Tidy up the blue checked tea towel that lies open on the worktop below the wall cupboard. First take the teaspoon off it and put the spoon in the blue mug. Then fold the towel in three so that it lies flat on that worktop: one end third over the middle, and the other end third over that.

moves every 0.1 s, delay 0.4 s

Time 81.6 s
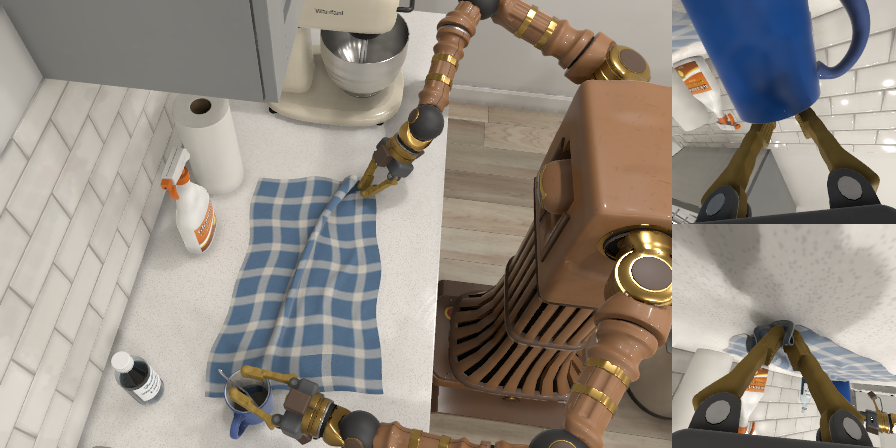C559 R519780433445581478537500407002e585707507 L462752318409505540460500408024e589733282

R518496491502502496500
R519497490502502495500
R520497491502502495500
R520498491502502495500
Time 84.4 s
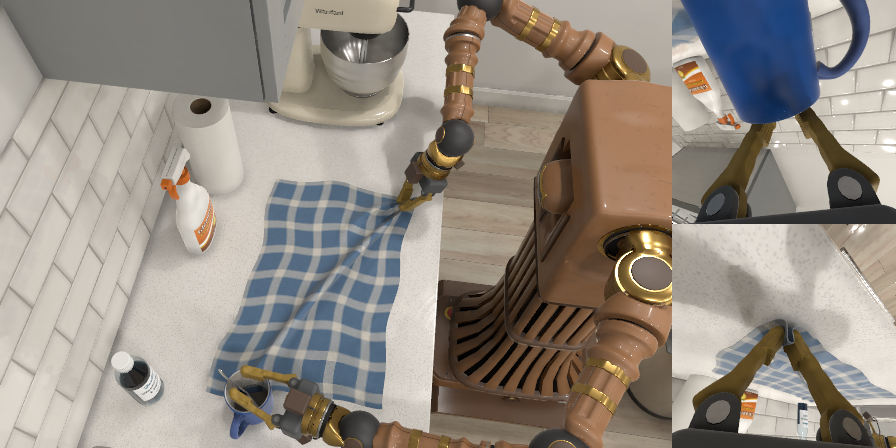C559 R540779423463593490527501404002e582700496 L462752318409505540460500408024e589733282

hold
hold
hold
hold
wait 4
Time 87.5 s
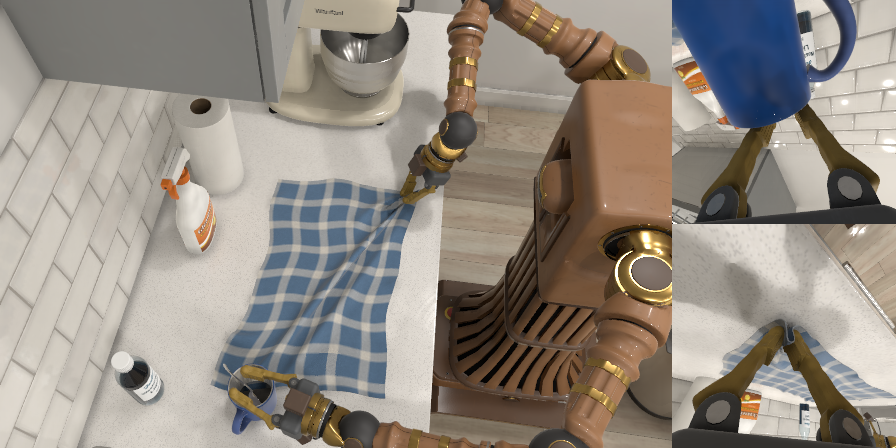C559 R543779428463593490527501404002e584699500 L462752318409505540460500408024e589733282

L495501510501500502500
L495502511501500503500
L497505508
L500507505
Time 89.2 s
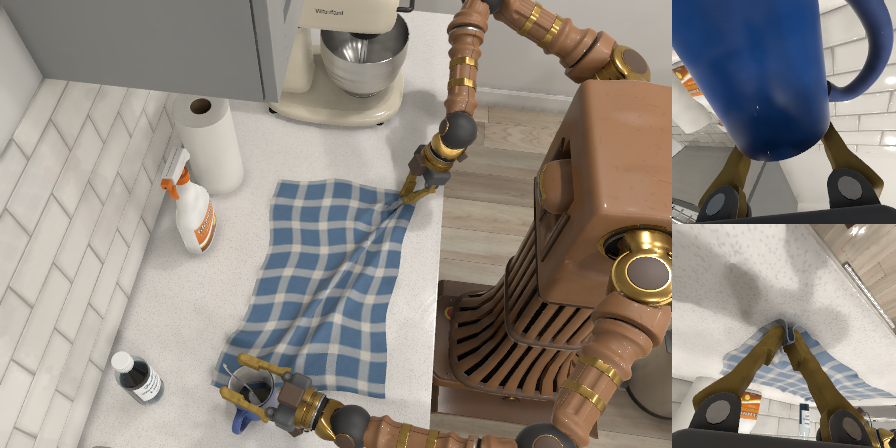C559 R543779428463593490527501404002e584699500 L459754322409501541459499409046e585737285

R503500503
R503500504
R504500506
R504499507
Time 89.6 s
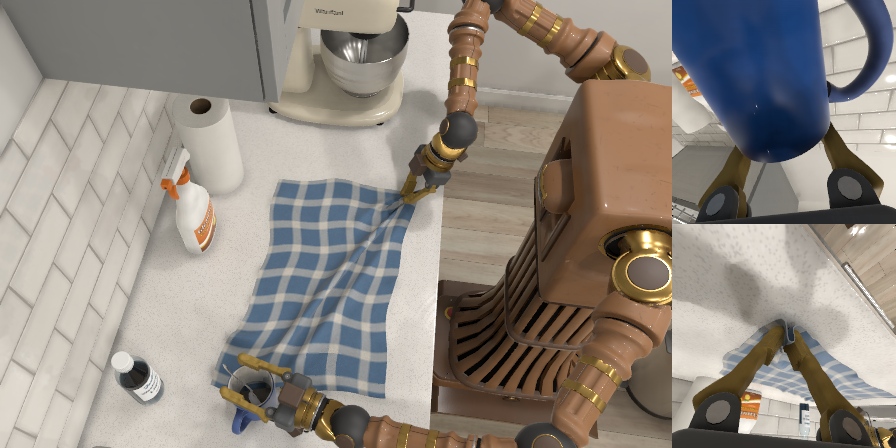C559 R543778428463593490527501404002e584699500 L459754322409500541459498409046e585737285

R504499508 L504510502
R504500508
R504500507
R504500507
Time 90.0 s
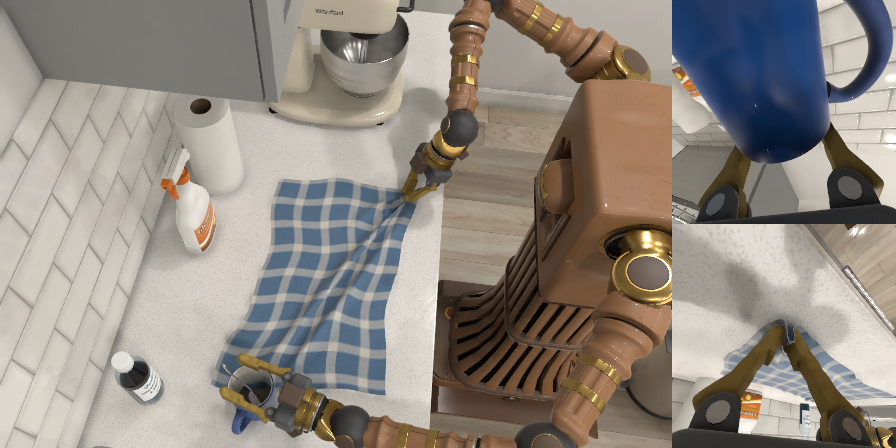C559 R544778430463593490527501404002e585699501 L458754322409500541459498409046e585738286

R504500507
R504500506
hold
hold
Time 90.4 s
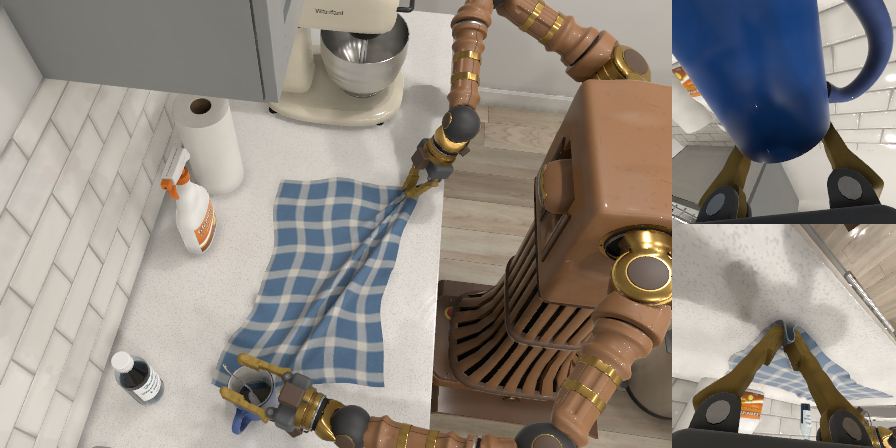C559 R544778432463592490527500404002e586699504 L459754322409500541459498409046e585738286

hold
hold
hold
hold
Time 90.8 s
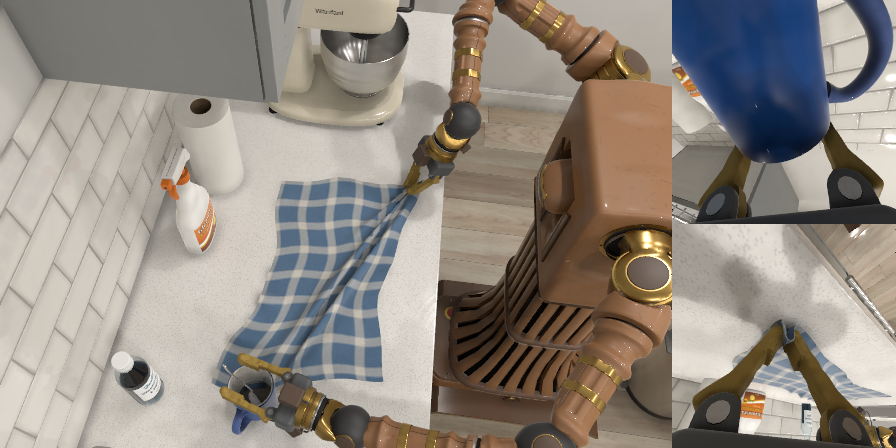C559 R545778434463592490527500404002e587699506 L459754322409500541459498409046e585738286

hold
hold
hold
hold
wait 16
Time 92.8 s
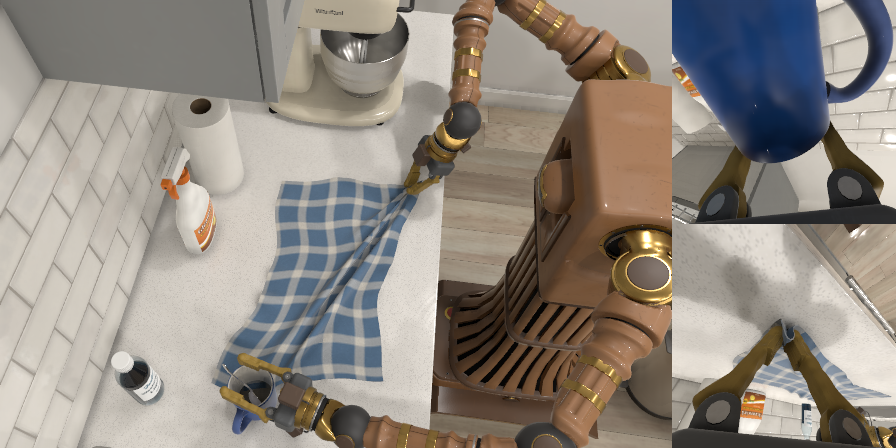C559 R545778434463592490527500404002e587699506 L459754322409500541459498409046e585738286

hold
hold
hold
hold
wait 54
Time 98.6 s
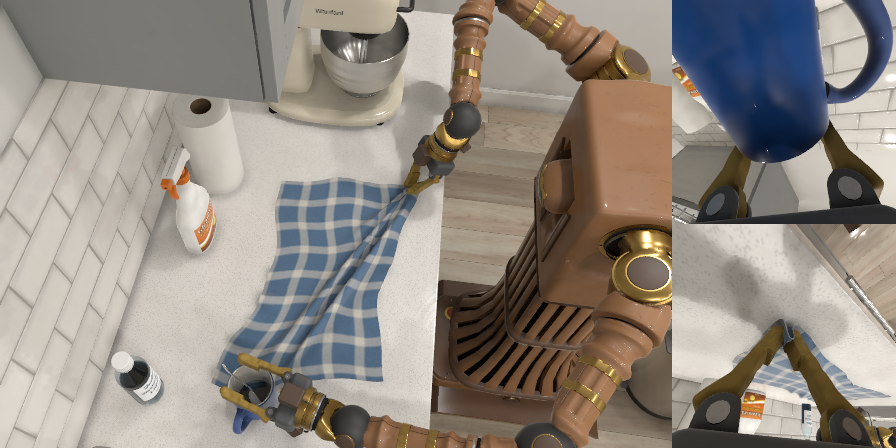C559 R545778434463592490527500404002e587699506 L459754322409500541459498409046e585738286

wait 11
L503511501
L503513501
L503514501
R502500501 L503515501
R503500502 L503516501
R503500504
R504500506
R505501507
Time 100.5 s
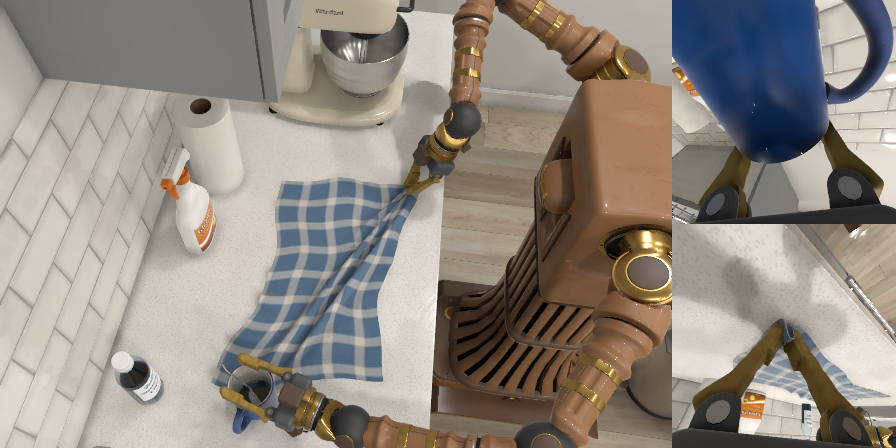C559 R545778434463592490527500404002e587699506 L459754322409499541459498409046e585738286

R505501508
R506501508
R506500508e502509509
R505500508
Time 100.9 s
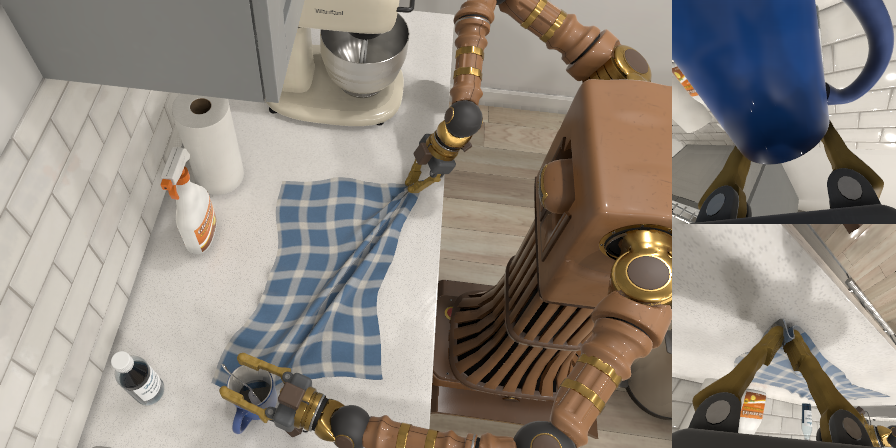C559 R546778435463592490527500404002e588699507 L458754322409499541459498409046e585738286

R504500507
R503501506
R503501504
hold
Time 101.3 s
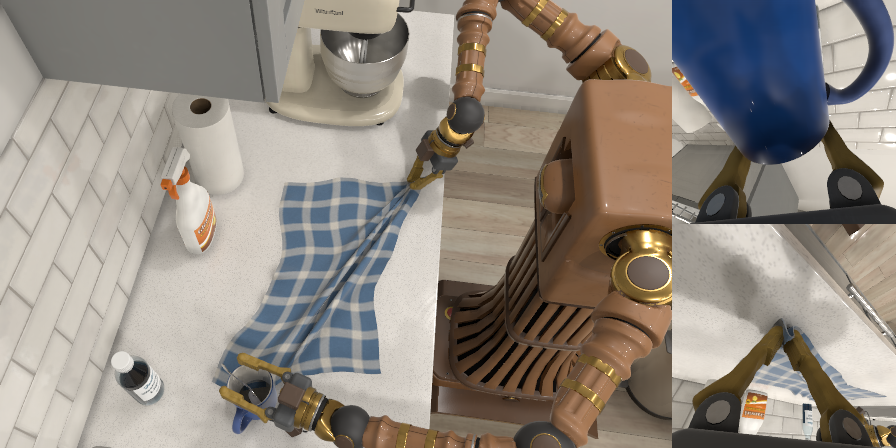C559 R547778438463592490527500404002e590699510 L458754322409498541459498409046e585738286

hold
hold
hold
R501500499
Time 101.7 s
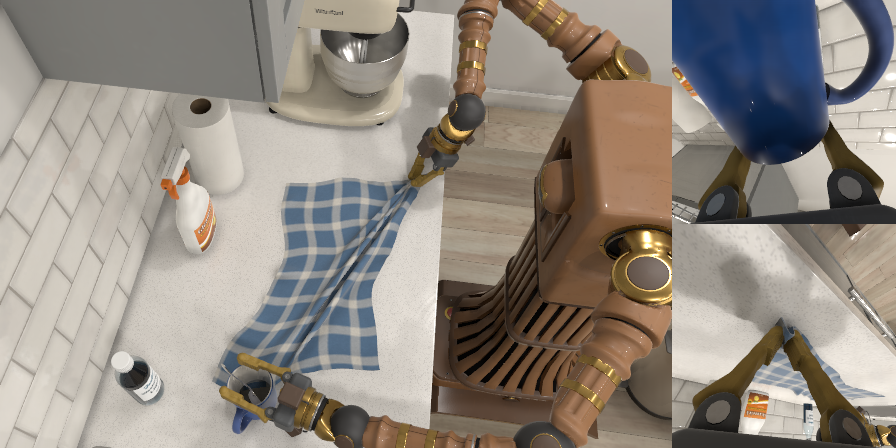C559 R548778439463592490527500404002e591700512 L458754322409499541459498409046e585738286

R499500496
R497500491
R495500487
R494500484
R493500482
R492500480
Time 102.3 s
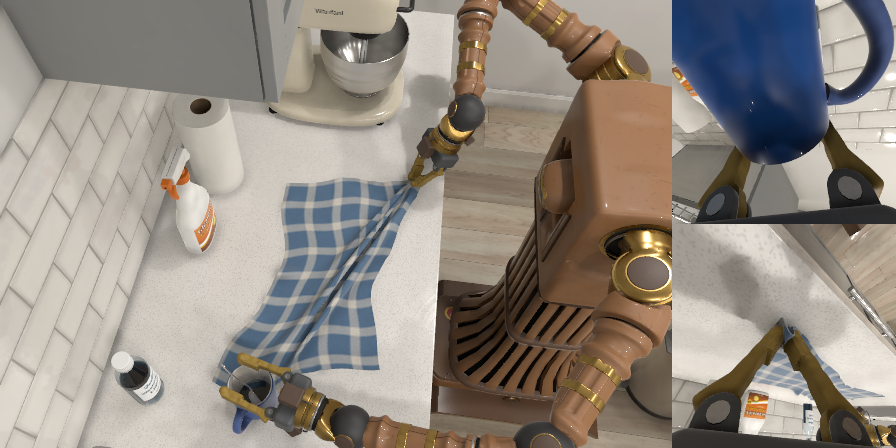C559 R548778439463592490527500404002e590700511 L458754322409499541459498409046e585738286

R491500479
R492500478
R492500478
R491501479 L504511500501499496500
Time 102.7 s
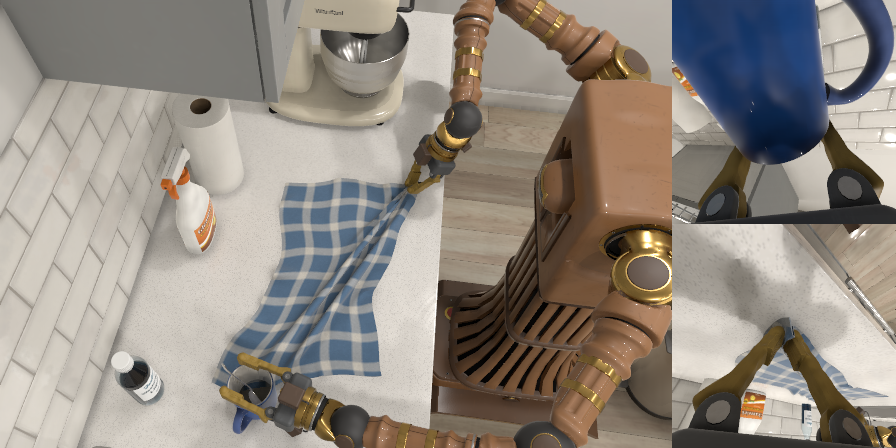C559 R545778434463592490527501404002e587700506 L458754322409499541459498409046e585738286

R491501480 L504506501
R492500484 L505498501501497496500
R494499487 L505489501501496496500
L507480501500495496500
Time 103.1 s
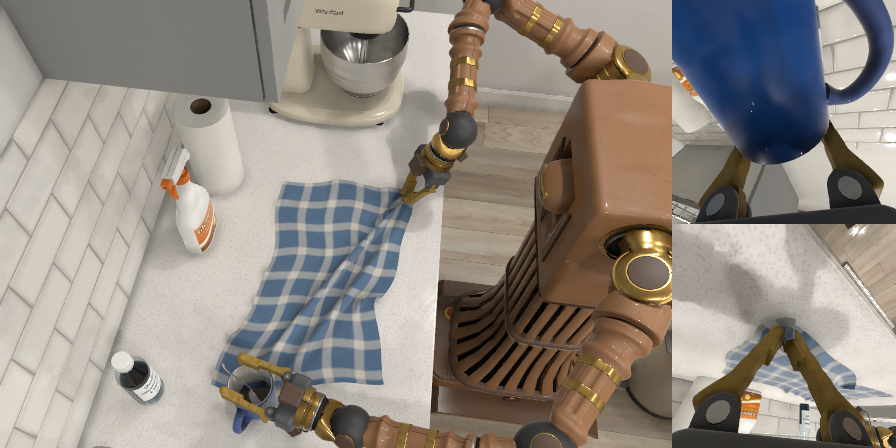C559 R542778427463593491527501404002e584699500 L458754322409499541459498409046e585738286

L509473503500494496503
L510477504499492494503e496521508
R502500499 L510484501499490493496e494528511
L511488498499488492495
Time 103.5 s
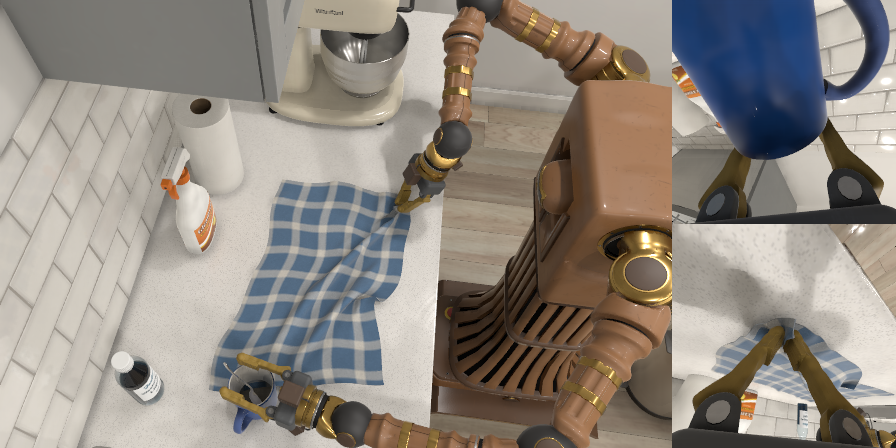C559 R539779422464593491527501404002e581700495 L458753322407502538462500407046e586738285

L511490496498486492500
L511493496498484490500e487507512
L511496497498483489500e484498512
L511496497499483487500e481491512
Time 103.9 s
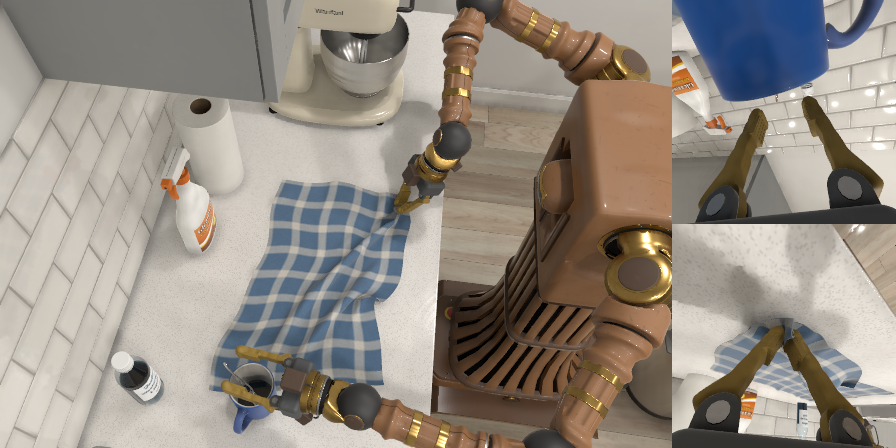C559 R539778422464593491527501404002e581700494 L460746322405509529471500404044e589743284

L512497499500484486500e478488513
L511496500500485486503e475486516
L511497503500485485503e473485519
L511496505500485485495e471485522
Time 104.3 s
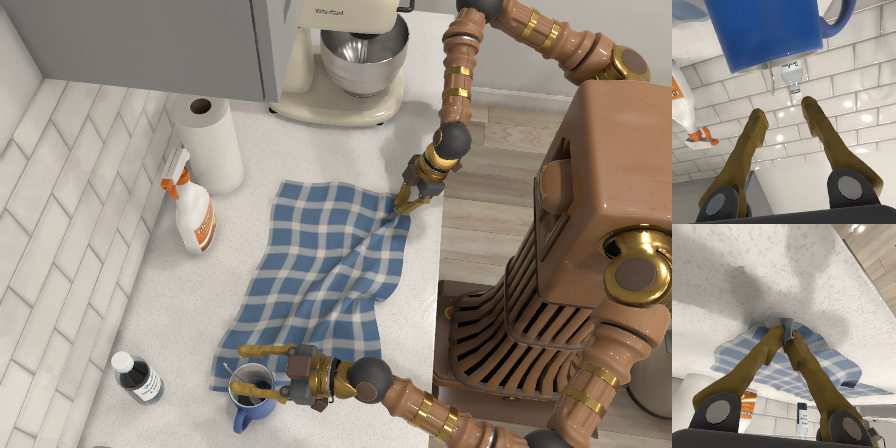C559 R539778422464593491527501404002e581700494 L463744321403521512488500401044e589746285

L513498507501486485500e470488524
L515499509502487484500
L516501512504488483500
L518503514505488483500
